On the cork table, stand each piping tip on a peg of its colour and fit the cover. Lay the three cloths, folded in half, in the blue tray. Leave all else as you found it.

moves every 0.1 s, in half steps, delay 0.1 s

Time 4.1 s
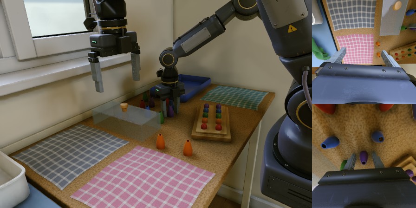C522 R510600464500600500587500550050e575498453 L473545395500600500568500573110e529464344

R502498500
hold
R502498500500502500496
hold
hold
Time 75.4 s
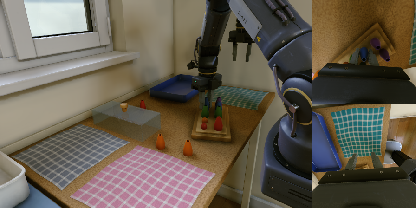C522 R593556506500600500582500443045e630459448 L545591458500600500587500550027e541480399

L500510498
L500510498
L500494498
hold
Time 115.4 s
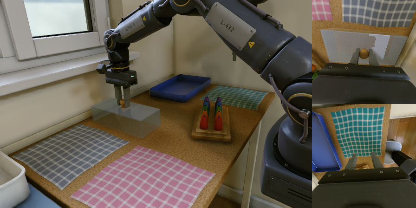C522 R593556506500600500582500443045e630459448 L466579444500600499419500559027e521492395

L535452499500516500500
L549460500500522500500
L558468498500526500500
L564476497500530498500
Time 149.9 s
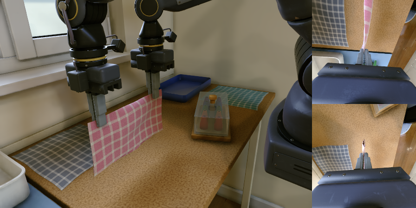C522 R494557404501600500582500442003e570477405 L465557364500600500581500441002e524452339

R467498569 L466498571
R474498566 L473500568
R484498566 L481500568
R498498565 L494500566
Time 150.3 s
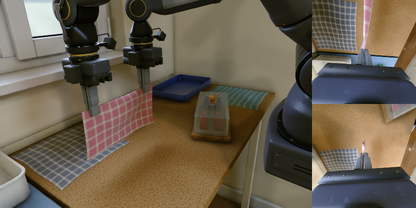C522 R487557418500600500582500442003e565484414 L458557378500600500581500441002e518457346

R510498566 L505498564
R519498561 L518496561
R523498562 L527496563
R532496560 L536496561
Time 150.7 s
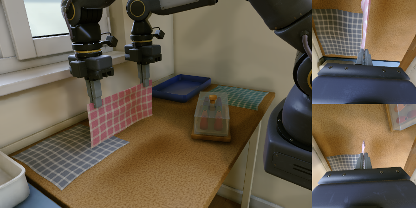C522 R488557431500600500582500442003e565484421 L458557391500600500581500441002e515459353

R540496560 L542496560
R544496563 L546496561
R545500565 L548496563
R546502563 L546498561e512500537
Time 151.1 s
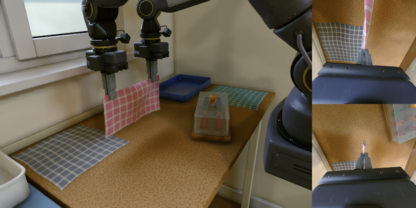C522 R494557442500600500582500442003e569477427 L465557402500600500581500441002e517459359

R548500562 L546500561
R549498560 L547500559
R549496560 L547500559
R549496560 L547498559
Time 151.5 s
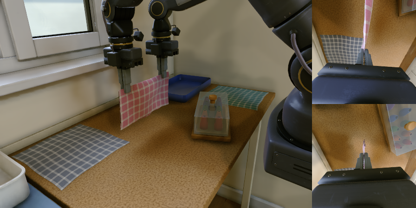C522 R504557457499600500582500442003e574472433 L475557417500600500581500441002e520458366

R549496560 L547498559
R549498560 L545498559
R547498559 L543500558
R548498562 L544502561
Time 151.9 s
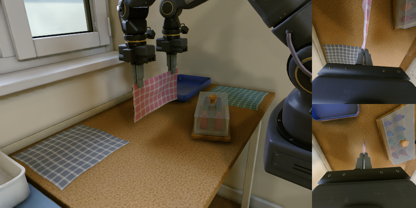C522 R512557468500600500582500442003e579467439 L483557427500600500581500441002e523459373

R546496561 L546502563
R544498561 L548500562
R540500562 L549500560
R534502552 L542498552
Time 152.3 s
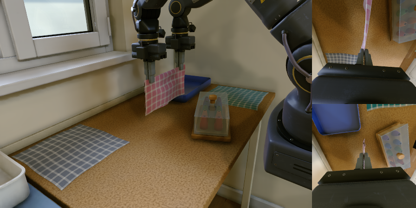C522 R522557483500600500582500442003e584465445 L493557442500600500581500441002e526461381

R528500541 L533498544
R522498529 L525496534
R520500521 L519496525
R512500511 L510498512
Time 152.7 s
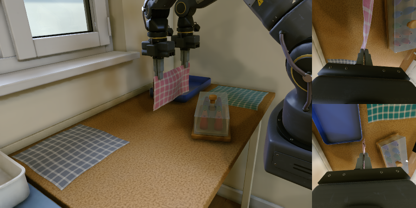C522 R528557492500600500582500442003e587465450 L500557452500600500581500441002e528464387

hold
L500498498
hold
hold
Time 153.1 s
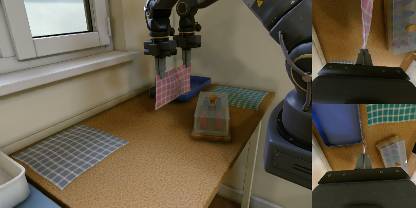C522 R530557494500600500582500442003e587465451 L501557454500600500581500441002e529464388

hold
R501498496
L501500496
hold
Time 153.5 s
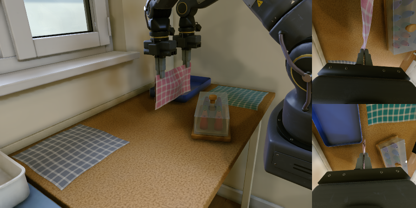C522 R529557493500600500582500442003e587465451 L501557454500600500581500441002e529464388

hold
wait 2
B501499500
B505493500
B513482500
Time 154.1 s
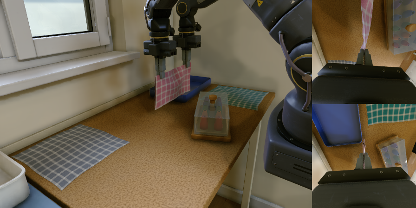C522 R529557493500600500582500442003e587465451 L501557453500600500581500441002e529464388

B522469500
L503500507 B530459500
R503502505 B534453500
B534452500
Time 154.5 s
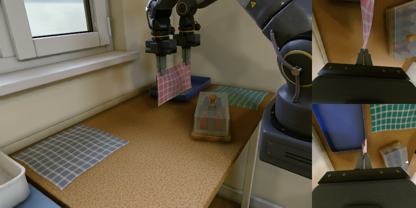C522 R531557507500600500582500442003e589466465 L503557467500600500581500441002e530464402

B530458500
B524466500
B517477500
hold
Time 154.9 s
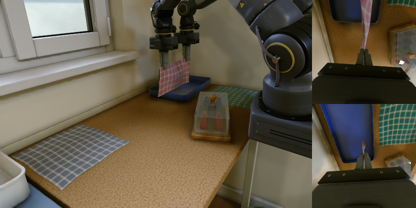C522 R534558529500600500582500442003e592465486 L506557489500600500581500441002e533464423

hold
hold
hold
hold
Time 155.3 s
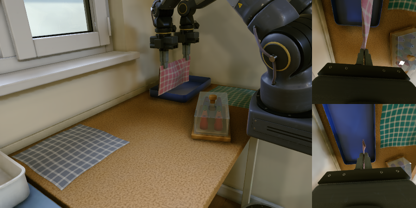C522 R534557531500600500582500442003e592465489 L506557491500600500581500441002e534464426

hold
hold
hold
hold
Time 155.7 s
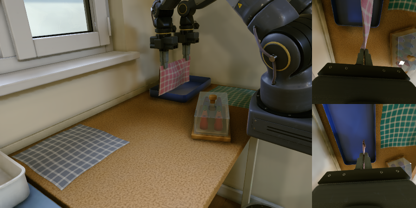C522 R534557532500600500582500442003e592465489 L506557492500600500581500441002e534464427

hold
hold
hold
hold
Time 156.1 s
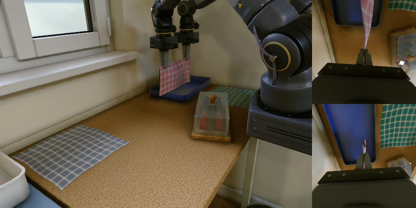C522 R534557532500600500582500442003e592465489 L506557492500600500581500441002e534464427

hold
hold
hold
hold
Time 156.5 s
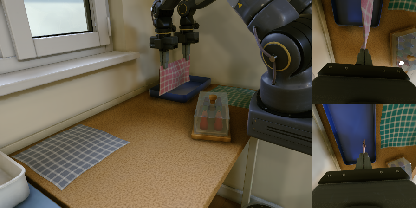C522 R534557532500600500582500442003e592465489 L506557492500600500581500441002e534464427

hold
hold
hold
R502498500 L502498500
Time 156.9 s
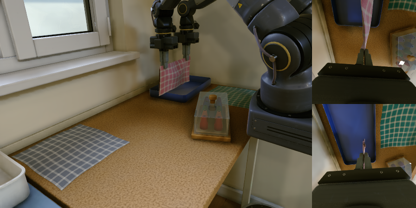C522 R534557532500600500582500442003e592465489 L506557492500600500581500441002e534464427

R503498507502500502500 L501500506502500502500
R502500517503500505500 L501500516503500505500
R502500527505500507500 L502502527505500507500
R502500537508500510500 L503502535508500510500
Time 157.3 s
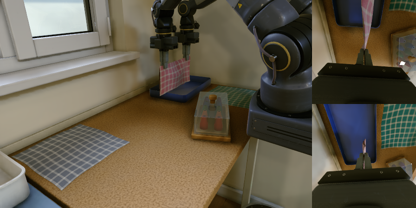C522 R534558533498600501582502442003e593465490 L506557493499600501581502441002e534465427

R502498547510500512500 L504502546510500512500
R502500558511500515500 L503498554511500515500
R501500562513500517500 L503498560513500517500
R501500560513500517500 L501496560513500517500
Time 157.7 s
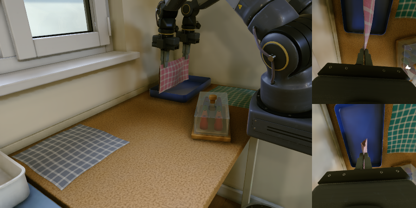C522 R534558543490599507581512443003e595465493 L506558503490599507580512442002e537466432

R503496560511500517500 L503496562513500517500
R505494562511500517500 L503498562513500517500
R503494562513500517500 L503502562513500517500
R503496560513500515500 L501502560513500517500
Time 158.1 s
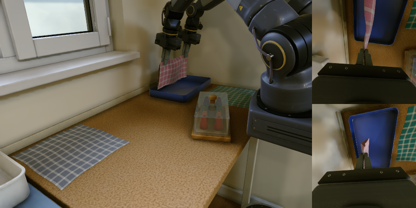C522 R535558556478597515579526444003e598466498 L506558516479597515578526444002e542469439

R500500557513502515500 L498504557513500517500
R495506554513502517500 L495508552513500517500
R488516547513500517500 L490518545513500515500
R486524538513500517500 L486524536513500515500
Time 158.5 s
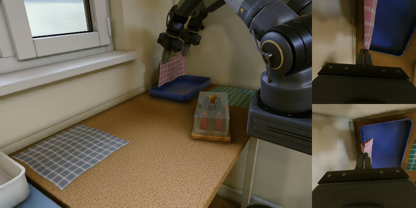C522 R535558567469592522575538446003e601468504 L506559527469592522575538446002e547474446

R482528525511500515500 L480528524511500515500
R484530515510500512500 L482528517509500514500
R486524509506500510500 L485522511508500510500
R492516509505500507500 L490514506505500507500
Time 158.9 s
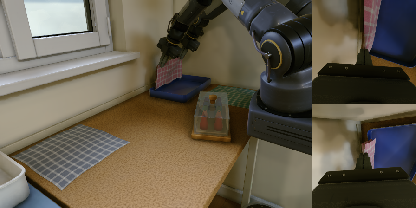C522 R531564575459586530570551450003e601472508 L502565535459586530570551450002e550479450

R495506503503500505500 L496504501
R498502498
hold
hold
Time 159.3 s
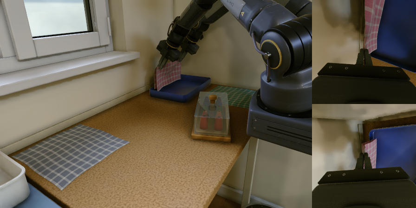C522 R530567577456584532568555451003e602474510 L501567536456584531568554451002e551481452

hold
L500498498
hold
hold
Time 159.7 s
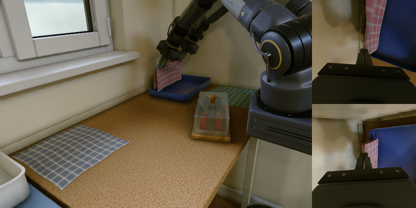C522 R530567576456584532568555451003e602474510 L501567536456584531568554451002e551481452

hold
hold
hold
hold
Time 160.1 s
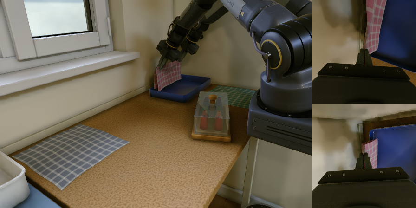C522 R530567576456584532568555451003e602474510 L501567536456584531568554451002e551481452

hold
hold
hold
hold
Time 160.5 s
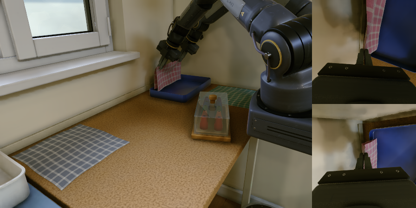C522 R530567576456584532568555451003e602474510 L501567536456584531568554451002e551481452

hold
R500502498 L500502498
R500508500 L498508498502500500500
R498516502 L498514498
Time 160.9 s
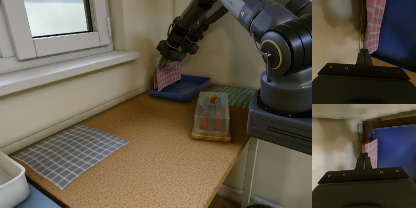C522 R530567576456584532568555451003e601474510 L501568536456584531568554451002e551481452

R498518502 L500516498
R501520496 L505518495
R508518491 L510518490
R515516487 L517516485
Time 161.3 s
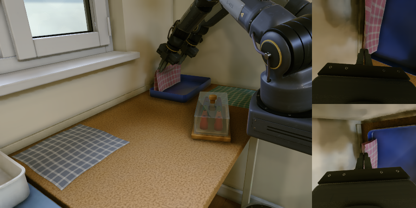C522 R529572577456584532568555451003e601477512 L501572536456584532568554451002e551483453

R520512484 L520512484
R522514482 L520512484
R522514482 L522514482
R522516484 L520516482
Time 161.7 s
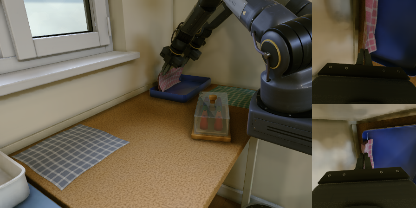C522 R533575574456584532568555451003e602476512 L505575533456584532568554451002e554482453

R519516486500500498500 L518516483
R518518483 L517518485498500500500
R518518481498500498500 L517520485
R518516481 L517520485
